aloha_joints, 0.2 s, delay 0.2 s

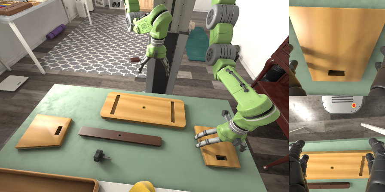R joints -30 -55 85 87 110 159 50, 311 -64 139, 0 0 -100, 0 100 0, 126, tips 18 -74 147, 18 74 147, -18 74 147, -18 -74 147. L joints 5 39 -1 61 42 -121 -50, 622 248 21, 0 0 -100, -6 100 0, 126, tips 18 91 136, 18 -91 135, -18 -91 135, -18 91 135. Torso joints 724. Base. Camera 893 -55 572, -67 -6 -74, -13 99 4
[0.092, 0.673, -0.025, 1.065, 0.728, -2.118, -0.871, 1.00, 0.018, 0.091, 0.136, 0.018, -0.091, 0.135, -0.018, -0.091, 0.135, -0.018, 0.091, 0.135, -0.525, -0.963, 1.480, 1.521, 1.923, 2.778, 0.878, 1.00, 0.018, -0.074, 0.147, 0.018, 0.074, 0.147, -0.018, 0.074, 0.147, -0.018, -0.074, 0.147, 0.724, 0.000, 0.000, 0.000]

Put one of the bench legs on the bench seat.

[0.092, 0.676, -0.034, 1.054, 0.710, -2.086, -0.890, 1.00, 0.018, 0.091, 0.136, 0.018, -0.091, 0.135, -0.018, -0.091, 0.135, -0.018, 0.091, 0.135, -0.525, -0.963, 1.481, 1.521, 1.923, 2.778, 0.877, 1.00, 0.018, -0.074, 0.147, 0.018, 0.074, 0.147, -0.018, 0.074, 0.147, -0.018, -0.074, 0.147, 0.724, 0.000, 0.000, 0.000]
